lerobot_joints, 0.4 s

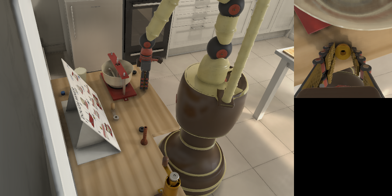R joints -5 1 37 119 0 23 -5, 409 32 31, 0 0 -100, 17 -99 0, 34. Torso joints 148. Base. Camera 344 1164 912, 3 -75 -66, -99 -10 7
{"j1.pos": -4.8, "j2.pos": 1.0, "j3.pos": 36.9, "j4.pos": 118.7, "j5.pos": -0.2, "j6.pos": 23.0, "j7.pos": -4.6, "grip.pos": 26, "t1.pos": 147.6, "forward.pos": 0.0, "left.pos": 0.0, "turn_left.pos": 0.0}

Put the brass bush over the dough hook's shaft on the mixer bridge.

{"j1.pos": -4.9, "j2.pos": -0.5, "j3.pos": 35.5, "j4.pos": 119.2, "j5.pos": -0.7, "j6.pos": 25.8, "j7.pos": -4.1, "grip.pos": 0, "t1.pos": 147.6, "forward.pos": 0.0, "left.pos": 0.1, "turn_left.pos": 0.0}
